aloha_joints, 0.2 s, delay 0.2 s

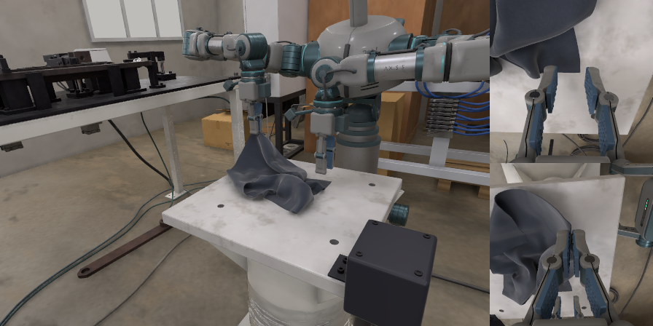R joints 129 48 -100 124 102 -85 -13, 449 -166 771, 1 1 -100, -100 4 -1, 2. L joints 113 28 -94 113 90 -86 -7, 476 51 708, 2 0 -100, -100 4 -2, 30. Torso joints 113. Base. Camera 1124 296 987, -74 -56 -36, -58 81 -7
[1.971, 0.483, -1.642, 1.972, 1.564, -1.504, -0.119, 0.31, 2.245, 0.830, -1.754, 2.172, 1.774, -1.486, -0.220, 0.02, 0.113, 0.000, 0.000, 0.000]

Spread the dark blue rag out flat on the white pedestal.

[1.934, 0.487, -1.666, 1.974, 1.519, -1.483, -0.071, 0.31, 2.245, 0.830, -1.754, 2.172, 1.774, -1.486, -0.221, 0.00, 0.113, 0.000, 0.000, 0.000]
